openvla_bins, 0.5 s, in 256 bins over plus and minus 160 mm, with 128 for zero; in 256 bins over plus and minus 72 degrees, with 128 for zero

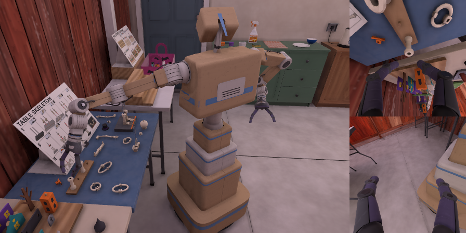R 579 27 1523, -15 88 -45, -91 5 42, 126, tips 0 -74 146, 0 74 147. L -488 253 1053, -22 97 8, 89 23 -39, 40, tips 0 29 146, 0 -28 147. Base. Camera 881, -1 -85 -53

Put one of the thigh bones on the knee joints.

128 128 128 128 128 128 255 128 128 128 128 128 128 128 132 128 128 128 128 81 128 128 128 128 128 128 128 128 128
